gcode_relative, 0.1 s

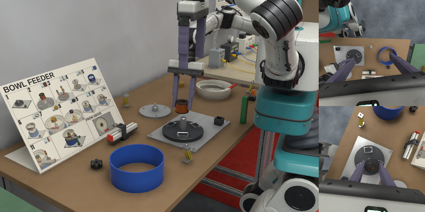R 398 121 119, -2 27 -96, 100 8 0, 48. L 295 327 364, 0 0 -100, 0 100 0, 128. Base. Camera -35 1279 640, 38 -84 -39, -91 -42 0

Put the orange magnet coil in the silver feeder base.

T1 G91 G1 X-4.7 Y5.1 Z-4.0 A0.0 B0.0 C0.0 S37.7
